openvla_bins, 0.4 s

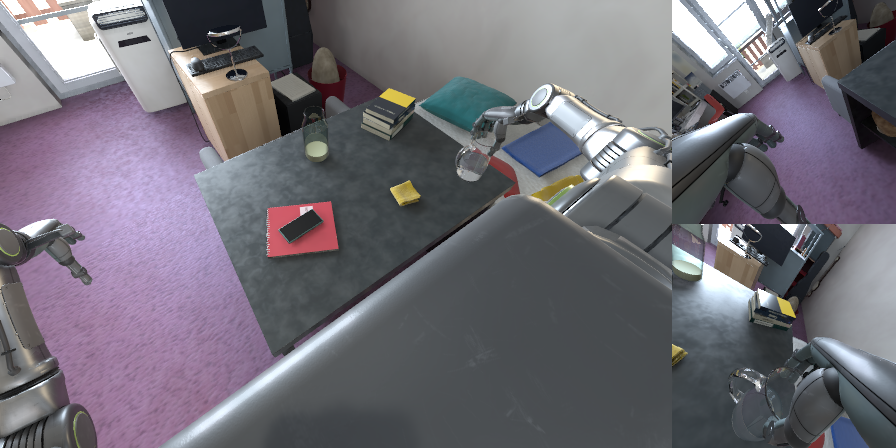R 500 -275 975, 0 56 83, -32 -78 53, 69, tips 18 10 148, 25 98 149, 4 98 149, -15 91 145, -33 94 130. L -609 79 684, 0 57 82, 58 67 -46, 114, tips 18 13 147, 25 -124 148, 5 -124 149, -15 -125 145, -33 -123 122. Camera 1592, 0 -56 -83

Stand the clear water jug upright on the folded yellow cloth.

128 124 121 128 128 128 123 128 128 128 128 128 128 128 128 128 128 128 128 128 128 128 128 128 128 128 128 128 255 128 128 128 128 128 128 128 128 128 128 128 128 128 128 128
